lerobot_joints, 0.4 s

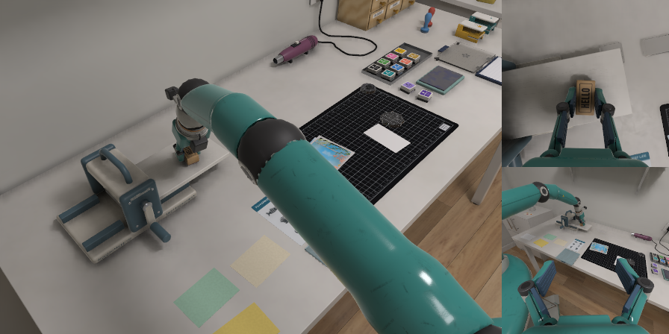R joints 17 0 135 69 61 37, 394 -115 348, 35 90 -27, 94 -33 13, 96. L joints 33 59 42 159 -43 5, 644 591 74, 37 22 -90, 52 -86 0, 29. Torso joints 530. Camera -108 414 743, 72 3 -69, 2 -100 -2
{"right_j1.pos": 16.7, "right_j2.pos": -0.5, "right_j3.pos": 134.6, "right_j4.pos": 68.7, "right_j5.pos": 61.5, "right_j6.pos": 37.4, "right_grip.pos": 100, "left_j1.pos": 32.8, "left_j2.pos": 59.4, "left_j3.pos": 42.3, "left_j4.pos": 159.4, "left_j5.pos": -42.8, "left_j6.pos": 5.1, "left_grip.pos": 30, "t1.pos": 530.0}

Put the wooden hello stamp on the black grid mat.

{"right_j1.pos": 16.8, "right_j2.pos": -0.4, "right_j3.pos": 134.5, "right_j4.pos": 68.7, "right_j5.pos": 61.5, "right_j6.pos": 37.4, "right_grip.pos": 100, "left_j1.pos": 28.5, "left_j2.pos": 51.8, "left_j3.pos": 54.2, "left_j4.pos": 154.2, "left_j5.pos": -40.5, "left_j6.pos": 13.4, "left_grip.pos": 20, "t1.pos": 530.0}
